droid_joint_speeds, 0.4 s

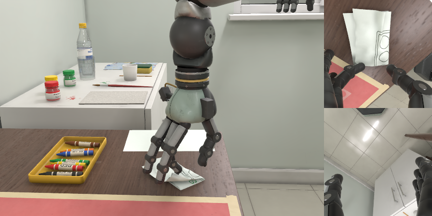R joints 132 -8 -122 69 -72 52 73, 557 51 1076, 0 0 -100, 0 100 0, 126, tips 0 -75 145, 23 74 147, 0 74 147, -23 74 147. L joints 96 81 -108 71 -79 5 159, 415 666 803, -1 0 -100, -19 -98 1, 38, tips 0 24 144, 23 -82 143, 0 -31 146, -23 -83 142. Torso joints 656. Camera 13 1084 1088, 73 -62 -29, -65 -76 -1

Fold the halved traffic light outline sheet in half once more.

[0.00, 0.00, 0.00, 0.00, 0.00, 0.00, 0.00, 0.00, 0.000, 0.000, 0.000, 0.000, 0.000, 0.000, 0.000, 0.000, 0.000, 0.000, 0.000, 0.000, -0.09, -0.02, -0.02, -0.02, 0.10, 0.03, 0.02, 0.70, 0.000, 0.000, 0.000, 0.000, 0.000, 0.000, 0.000, 0.000, 0.000, 0.000, 0.000, 0.000, 0.000]
